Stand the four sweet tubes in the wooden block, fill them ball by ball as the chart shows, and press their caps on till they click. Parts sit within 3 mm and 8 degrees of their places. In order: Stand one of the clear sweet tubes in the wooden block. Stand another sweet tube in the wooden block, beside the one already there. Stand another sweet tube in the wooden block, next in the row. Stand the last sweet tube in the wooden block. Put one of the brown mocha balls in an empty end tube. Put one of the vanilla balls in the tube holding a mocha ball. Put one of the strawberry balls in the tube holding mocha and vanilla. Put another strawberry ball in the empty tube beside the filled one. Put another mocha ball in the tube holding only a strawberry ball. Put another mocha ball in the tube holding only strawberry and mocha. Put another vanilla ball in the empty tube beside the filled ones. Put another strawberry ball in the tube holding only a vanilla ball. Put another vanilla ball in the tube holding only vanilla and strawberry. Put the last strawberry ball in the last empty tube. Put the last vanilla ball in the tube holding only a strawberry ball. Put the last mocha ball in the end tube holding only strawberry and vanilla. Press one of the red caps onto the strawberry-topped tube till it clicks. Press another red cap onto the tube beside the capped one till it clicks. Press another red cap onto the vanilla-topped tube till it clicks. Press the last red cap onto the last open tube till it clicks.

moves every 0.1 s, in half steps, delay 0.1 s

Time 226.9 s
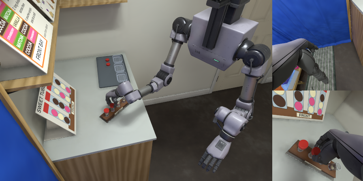C544 R455740462496600494422501563026t515525624i522566626m505567625r488543556l472540551e542710496 L584722361500600500572500569096t515512623i526395624m505394625r484394622l460398603e649718425

R501514503
R500512500
Rt503520495m500492497
Rt504523493i499487496m500491496
R503500499t504525492i499485495m500490496
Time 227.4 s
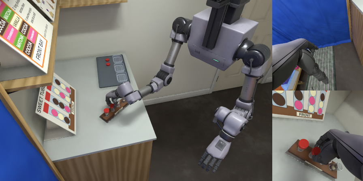C544 R455742462495600494422500563026t515525624i522566626m505566625r488543556l472540551e543711496 L584722361500600500572500569096t515512623i526395624m505394625r484394622l460398603e649718425

R503494499t504527491m500490496
R503490499
R500486500t502519495i499488497m500493498
hold
R500496500i499488497
